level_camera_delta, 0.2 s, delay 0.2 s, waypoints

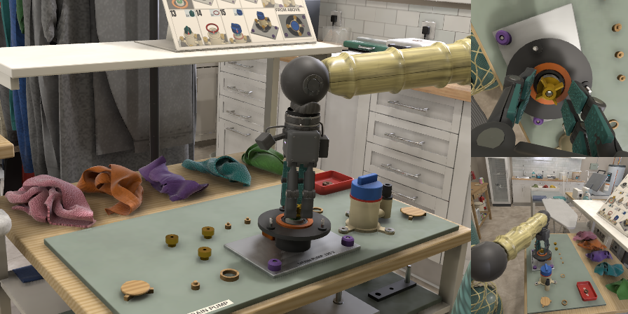R 129 427 1097, 0 100 0, -4 0 100, 49. Camera 533, 1 30 95, 100 -3 0

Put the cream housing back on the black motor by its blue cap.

R500500499500500500499
